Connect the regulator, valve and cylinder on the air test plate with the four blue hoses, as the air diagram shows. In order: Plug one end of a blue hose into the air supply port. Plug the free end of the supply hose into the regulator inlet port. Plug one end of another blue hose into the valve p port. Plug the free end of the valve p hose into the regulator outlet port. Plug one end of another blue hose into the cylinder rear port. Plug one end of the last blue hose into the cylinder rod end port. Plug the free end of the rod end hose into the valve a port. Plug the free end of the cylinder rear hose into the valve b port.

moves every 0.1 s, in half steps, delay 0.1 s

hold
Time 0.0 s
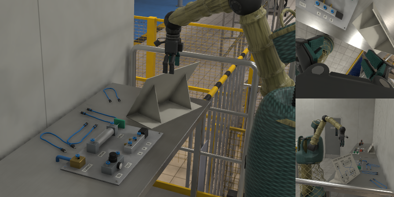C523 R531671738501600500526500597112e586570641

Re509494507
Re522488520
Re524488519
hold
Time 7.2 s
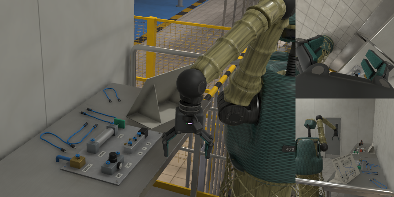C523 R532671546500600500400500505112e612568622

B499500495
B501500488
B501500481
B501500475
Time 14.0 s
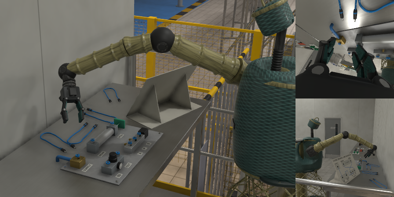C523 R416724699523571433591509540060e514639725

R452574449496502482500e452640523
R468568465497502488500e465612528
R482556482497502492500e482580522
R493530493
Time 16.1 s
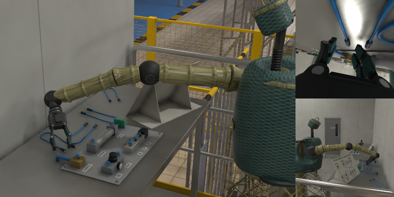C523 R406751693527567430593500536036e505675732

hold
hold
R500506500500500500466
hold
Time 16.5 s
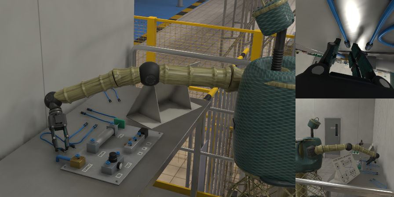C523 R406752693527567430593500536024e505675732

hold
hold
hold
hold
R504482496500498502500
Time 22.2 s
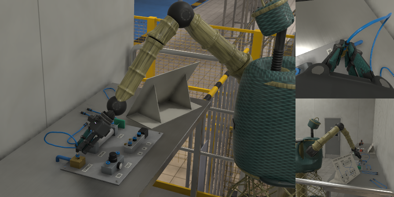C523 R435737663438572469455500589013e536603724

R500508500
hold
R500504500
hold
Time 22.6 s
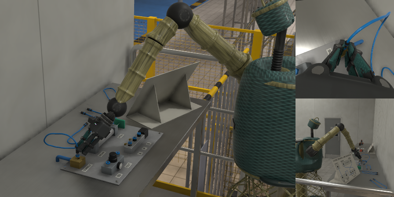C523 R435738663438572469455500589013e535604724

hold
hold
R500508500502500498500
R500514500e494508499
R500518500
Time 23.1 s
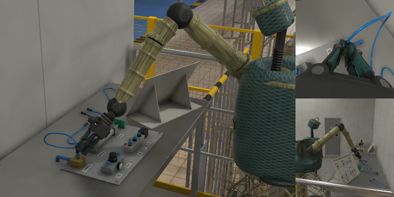C523 R435738663438572469455500589013e535605725

R498520500
R500520500
R500524500
R500526500504500496500
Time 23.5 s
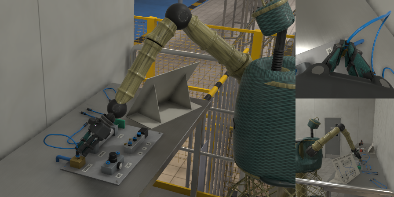C523 R435739663437571468455500589013e533606727

R498526500
R500520500
hold
R500520502
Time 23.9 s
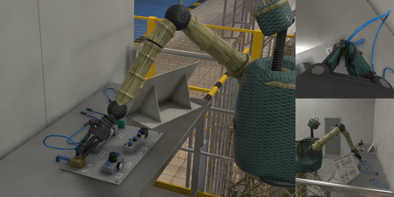C523 R435740663437571469455499589013e533607726

hold
R500518500
R500512502
R500504502
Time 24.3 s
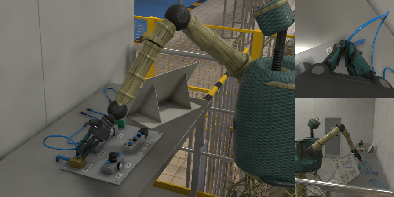C523 R435740663437571469455499589013e533606726

R500500502
R500498502
hold
R500498502
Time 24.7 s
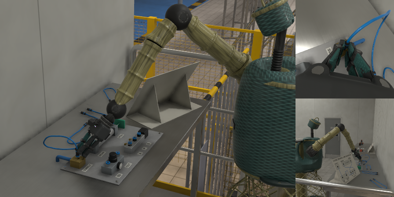C523 R435740663439573469454499589013e534606724

hold
R500498500
R500498500500500500513
hold
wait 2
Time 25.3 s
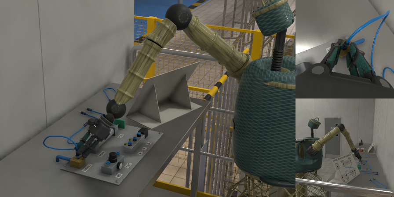C523 R435740663439573469454499589026e534605724

hold
R500500500
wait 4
R502498498
hold
hold
hold
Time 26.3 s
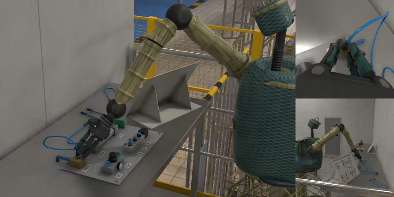C523 R435740663439573469454499589026e535605724

R511482513502496496500
R523466526505492491500
R520460532510486485500
R510468531513482476500
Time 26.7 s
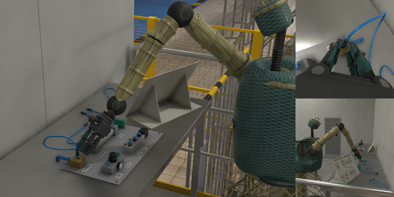C523 R438735666444576469451499587026e539600725

R501476528517480472500
R497482528521480470500
R497480527523482469500
R497482527523484471500
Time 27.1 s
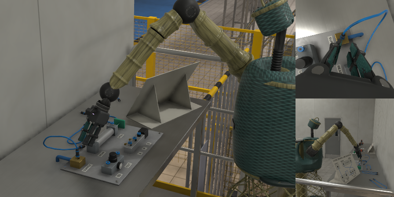C523 R438730673465590473439500579026e543598717

R494486523525484471500
R492488521525486471500e483528472
R492488517527488473500e471534493
R492490517527488473500e464538504
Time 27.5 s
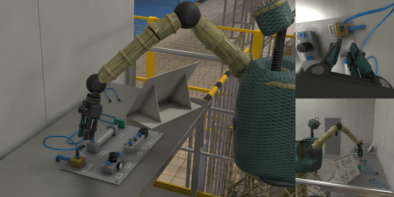C523 R437727678487598487431500572026e539603712

R492492517527488473500e460546506
R492492515529490475500e458550507
R490492515529490475500e456558505
R490492515529490475500e457564495
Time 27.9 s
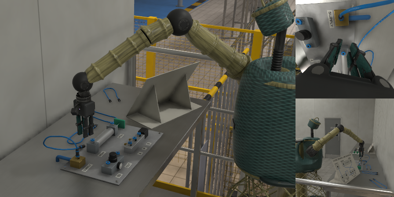C523 R435725681506600507425500566026e531613713

R490496517531492474500e457570491
R490496515532492476511e457574491
R488498519532492476500e460580484
R490500519532494476521e462588482
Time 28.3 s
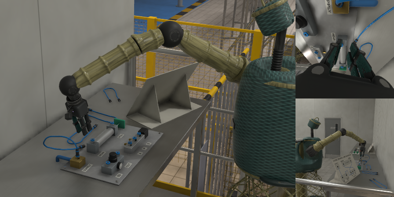C523 R433723685523593530421500561035e522628711

R487502530528494479500e466580484
R485510544524496483512e474568487
R484534558515498490500
R485560560
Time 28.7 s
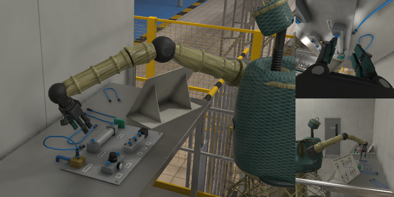C523 R430725692534582547419500558060e516642710

R489566544
R496556519
R500532502
hold
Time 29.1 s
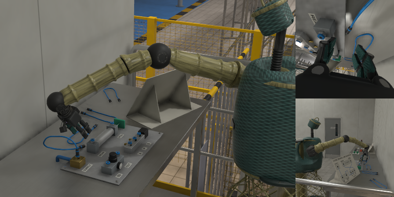C523 R428737700534581548419500558059e514648712

hold
R500514504509498493474
R500528504519498486500
R500538500524498483500
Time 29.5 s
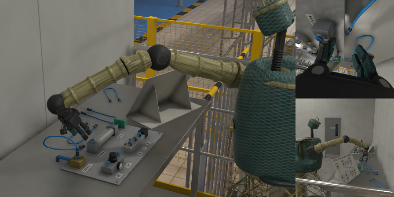C523 R428739701536578551418500557045e512655710

R500534500524498483500
R504532500519498488500
R502530500511498495500
R502524500
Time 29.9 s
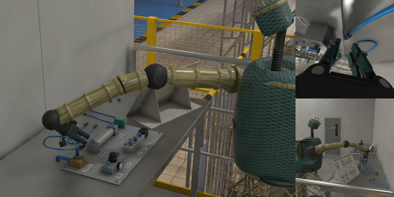C523 R428747701543565562418500557033e511672704

R502516500
R500508500
hold
hold
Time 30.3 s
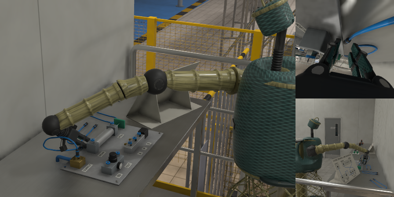C523 R428749701543564563417500556034e511674704

hold
hold
R500504500500500500466
hold
hold
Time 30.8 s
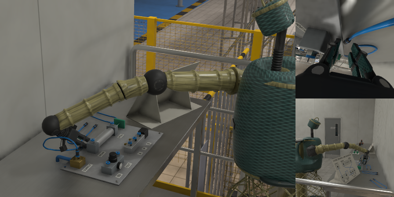C523 R428749700543564563417500556028e511675703

R498504504
hold
hold
hold
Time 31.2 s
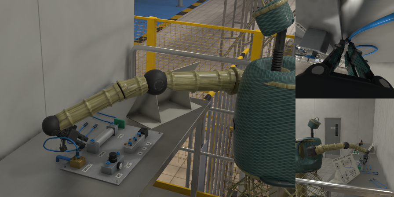C523 R428749701543564563417500556012e510674704

R490502503
R483500506
R477500507
R478500504500500500516
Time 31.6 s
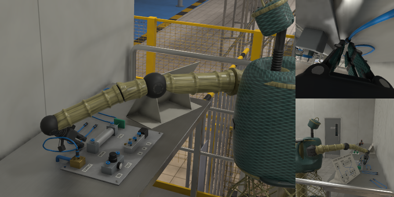C523 R425749702543565563417500556012e510681704

R486500502
hold
hold
R502500500
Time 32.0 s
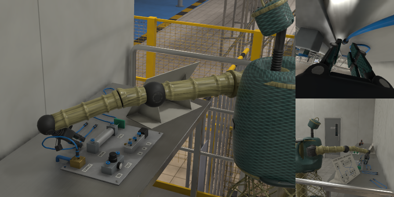C523 R423749702543565563418500557028e510689703

R502504500
R500508500
R500508500
R500508500
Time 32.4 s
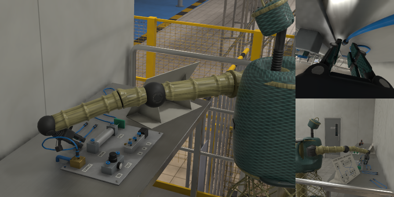C523 R423751702543564563417500556028e510690703

R500504500
hold
hold
hold
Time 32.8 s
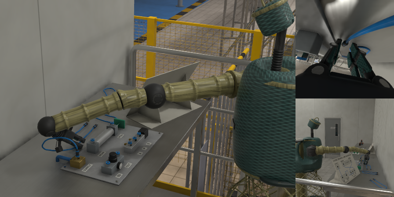C523 R423751702543564563417500556028e510691703

R500502498500500500490
R500502498500500500490
R500502500500500500473
hold
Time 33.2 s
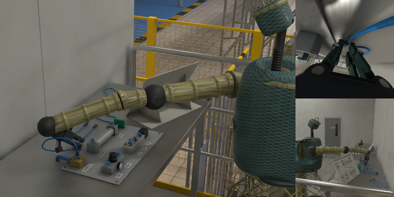C523 R423751701543564563417500557018e510692703

hold
hold
hold
hold
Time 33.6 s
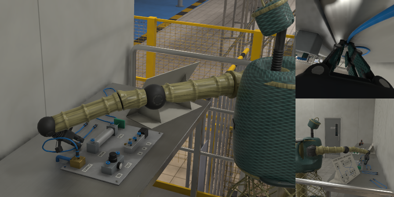C523 R423751702543564563418500557013e510692703

hold
R504476496498498502500
R507452491496494502500
R511440489492486505500e507360511
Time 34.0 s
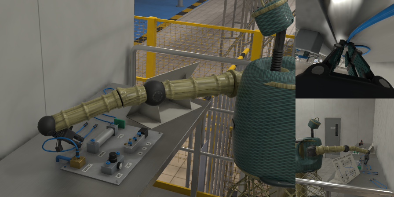C523 R424747701541565564416500555013e510680703

R511446489487480508500e512356519
R509446489483476510500
R511446487481472508500
R515446486479468508500
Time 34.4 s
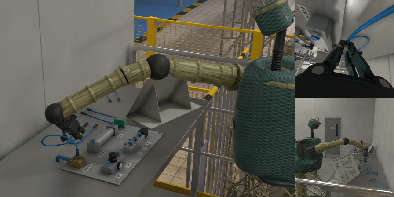C523 R426736699526574563408500538013e515650706

R515448486479468508500
R513450489479468506500
R513454487478468504500
R513458487478468502500
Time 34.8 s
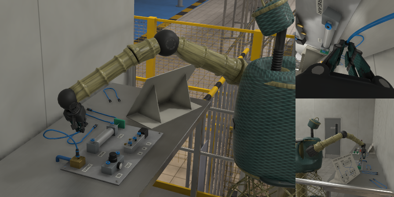C523 R429725696508583555401499515013e523626712

R512460485478468500500
R512462485478468500500e525442560
R512464483478468498500
R514466482477468496500
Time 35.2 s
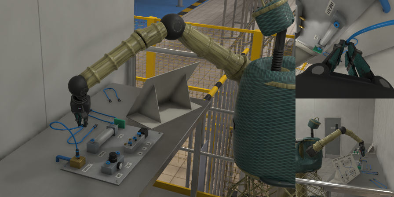C523 R432717692496591541401500490013e529613724

R514470482477468496500
R514472480477468494500
R514476480479468492500
R514478478479468492500
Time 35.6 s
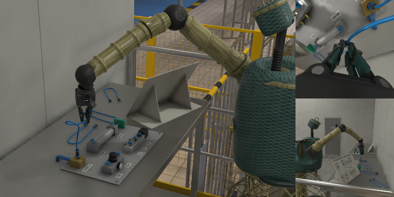C523 R435711688491597524406500466013e531607736

R513480476479468492500
R515482474481468490500
R517486472481466488500
R517490470481466488500
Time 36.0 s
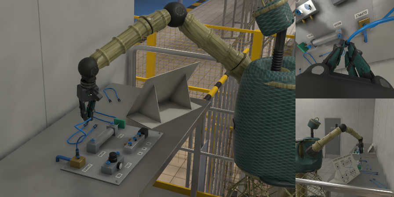C523 R438707682494600508417500444013e531608747

R517494468482468486500
R519496468484468486500
R518498466484468484500
R518502466484468484500
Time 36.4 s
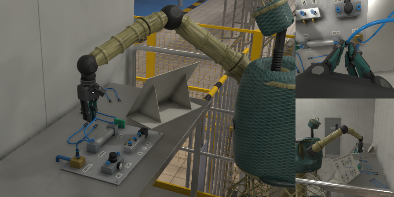C523 R442706675505600496433500426013e527614754

R518504464486468483500
R520506464488468481500
R522508461490466481500
R522510459490466481500
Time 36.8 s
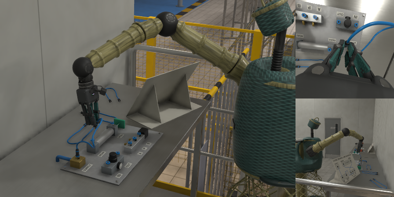C523 R446707667520597490454500411013e521623753

R522512459490468479500e469554477
R523516457492468479500e470556469
R523520457494468479500
R525524457496468478500
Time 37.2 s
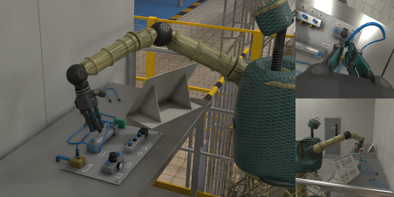C523 R451711658537592491476500403013e515635746

R525530457498466478500
R524538459498466480500
R522550463500468480500
R517556470500472480500
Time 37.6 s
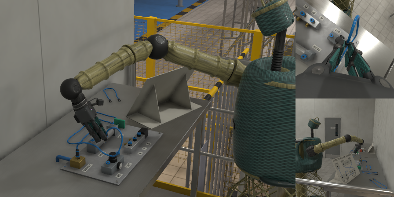C523 R456719650552585500501500400013e511647733

R512558479500478486500
R505546489501486492500
R504522498
hold
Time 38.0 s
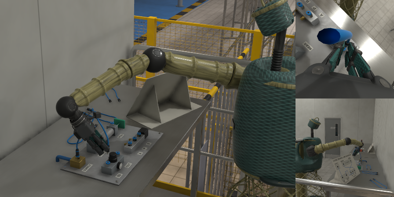C523 R458728647559581507512500401013e509656725

hold
R500500500
hold
R500502500
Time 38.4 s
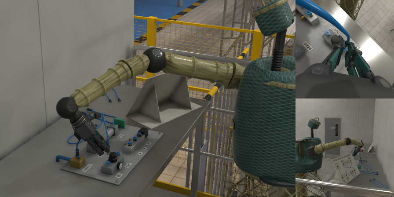C523 R458728647558581507512500401013e509656725

R500516498500500498500
R500532496502500496500
R498536496
R500528496
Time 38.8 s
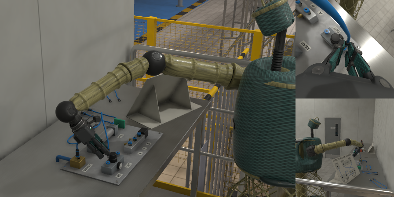C523 R457733646560580507512500401013e508660723

R502520500
R502514500
R500512498
R500510498
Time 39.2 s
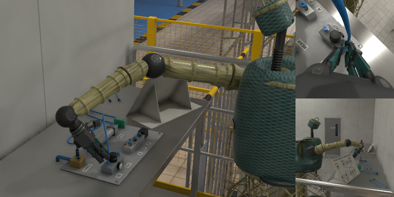C523 R458737646560580507512500401013e508662723

R500508500
hold
hold
R500508500500500502500
R500512500500500504500
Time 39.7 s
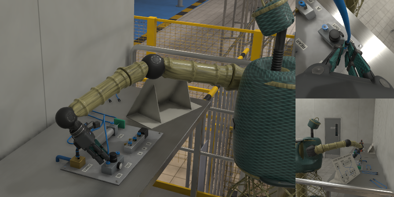C523 R458737646560580507512500401013e508663722

R500516500
R500516500498500504500
R500520500
R500522500500500504500
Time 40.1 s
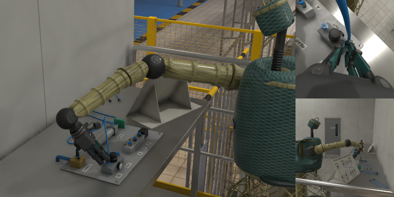C523 R458739646559580507512500401013e508663723

R500526500
R500522500
hold
hold
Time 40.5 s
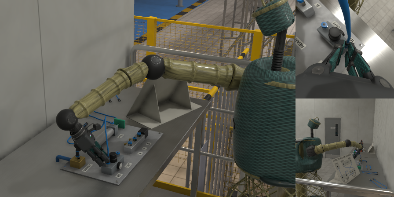C523 R458740646559580507512500401013e508664722

R502512500e498502514
R502506500e500496514
R502502500
R502500500
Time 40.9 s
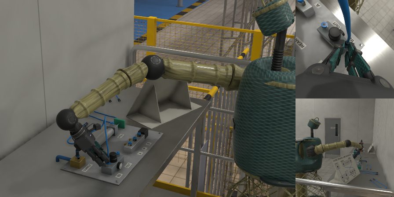C523 R458740646558581507512500401013e508663723

R502498500
hold
hold
R500500500500500500513
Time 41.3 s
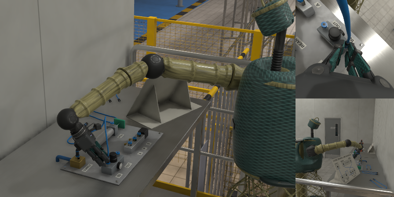C523 R458740646558581507512500401013e508663724

hold
hold
hold
hold
